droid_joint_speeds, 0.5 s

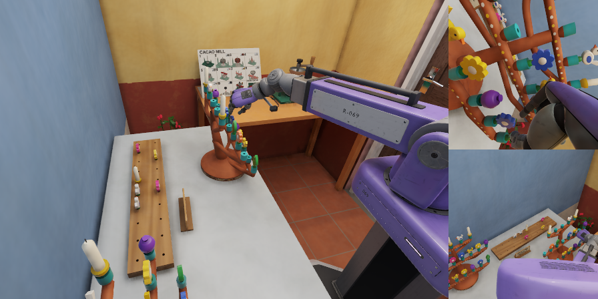R joints 70 84 45 41 -49 -101, 361 -579 991, 9 -54 -84, 100 6 7, 8, tips 15 27 122, 15 68 123, 7 33 81, -8 30 74, -18 31 65. Torso joints 710. Base. Camera 595 299 1468, -17 -78 -60, -98 19 4

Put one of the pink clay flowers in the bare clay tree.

[-0.05, 0.32, -0.024, -0.23, -0.16, 0.35, 0.90, 0.000, 0.000, 0.000, 0.000, 0.000, 0.000, -0.002, 0.003, 0.005, -0.001, 0.000, 0.002, 0.000, 0.001, 0.008, 0.000, 0.000, 0.000, 0.000]
